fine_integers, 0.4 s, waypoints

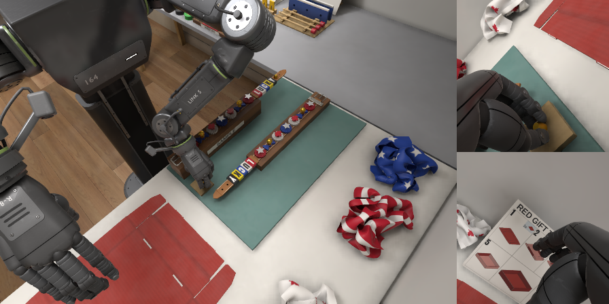R 572 -222 401, 0 0 -100, 100 0 0, 81, tips 13 -10 103, 18 89 104, 3 89 105, -11 90 102, -24 88 86. L 407 2 32, 0 0 -100, -100 4 0, 6, tips 13 -31 104, 20 -49 105, 5 -50 105, -8 -34 53, -17 -33 48. Base. Camera 772 -135 723, -46 31 -83, 67 74 -9
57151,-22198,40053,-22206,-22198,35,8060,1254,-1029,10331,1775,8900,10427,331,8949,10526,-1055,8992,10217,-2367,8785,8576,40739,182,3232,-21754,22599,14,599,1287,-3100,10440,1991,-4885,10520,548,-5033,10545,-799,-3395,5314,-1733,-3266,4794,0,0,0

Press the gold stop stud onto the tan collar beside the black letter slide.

57161,-22186,40051,-22214,-22205,51,8060,1253,-1026,10332,1776,8898,10428,330,8947,10526,-1056,8989,10218,-2367,8783,8577,40815,206,3818,-21752,22599,14,0,1345,-3968,10160,1902,-4464,10403,527,-4659,10388,-796,-3391,5019,-1750,-3320,4500,-8,5,1
